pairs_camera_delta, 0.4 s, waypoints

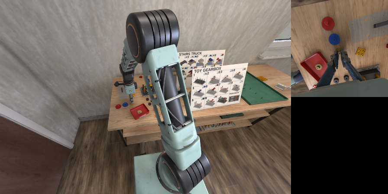R -108 29 752, -1 67 74, -25 -72 65, 10. Base. Head -8 48. Camera 605, 0 -67 -74

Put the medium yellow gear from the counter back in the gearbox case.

position x=+0 y=-4 z=-4 grip=-10 | head pan=+0.2 tilt=-0.1
